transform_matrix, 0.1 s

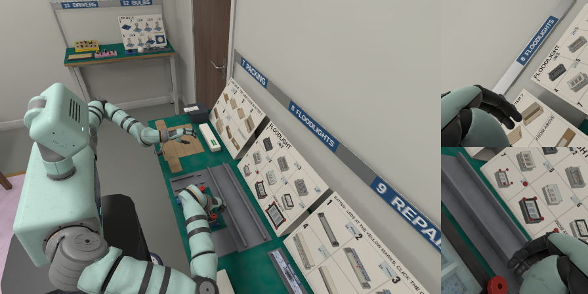R 477 -74 76, -1 0 -100, 99 15 -1, 36, tips 12 15 104, 18 64 105, 3 64 105. L 499 289 167, 76 0 -64, -63 17 -75, 37, tips 13 -14 105, 18 -63 105, 3 -64 105. Base. Camera 268 -573 920, 30 68 -67, 93 -38 4
right matrix: -0.150 0.989 -0.007 0.477 0.989 0.150 -0.002 -0.074 0.000 -0.007 -1.000 0.076; gripper: 0.036; thumb: 0.012 0.015 0.104; index: 0.018 0.064 0.105; middle: 0.003 0.064 0.105
left matrix: -0.113 -0.634 0.765 0.499 -0.985 0.170 -0.004 0.289 -0.128 -0.754 -0.644 0.167; gripper: 0.037; thumb: 0.013 -0.014 0.105; index: 0.018 -0.063 0.105; middle: 0.003 -0.064 0.105
base: 0.000 0.000 0.000

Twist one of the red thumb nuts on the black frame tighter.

right matrix: -0.336 0.942 -0.008 0.477 0.942 0.336 -0.004 -0.074 -0.001 -0.008 -1.000 0.084
left matrix: -0.113 -0.635 0.765 0.499 -0.985 0.170 -0.004 0.289 -0.128 -0.754 -0.645 0.167; gripper: 0.036; middle: 0.004 -0.065 0.105
